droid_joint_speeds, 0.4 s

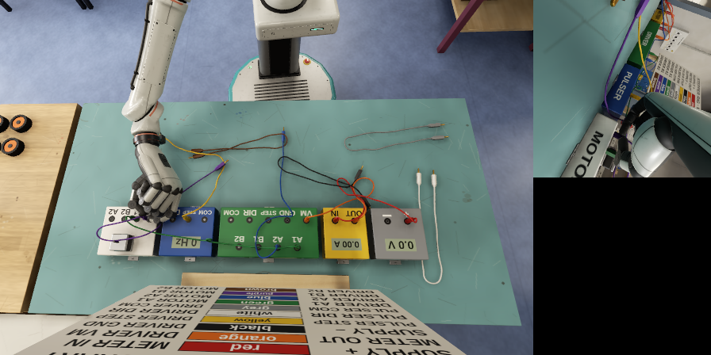R joints 40 55 75 -53 -56 -20, 834 -442 72, 80 -53 -27, 55 84 -1, 0, tips 21 54 155, 27 80 158, 9 64 89, -14 61 79, -32 60 72. Torso joints 495. Base. Camera 983 -98 774, -32 -2 -95, 7 100 -5

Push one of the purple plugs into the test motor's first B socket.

[0.00, -0.01, 0.01, 0.00, 0.01, 0.01, 0.99, 0.001, -0.008, 0.001, 0.000, 0.008, 0.000, 0.000, 0.000, 0.000, 0.000, 0.000, 0.000, 0.000, 0.000, 0.000, 0.000, 0.000, 0.000, 0.000]
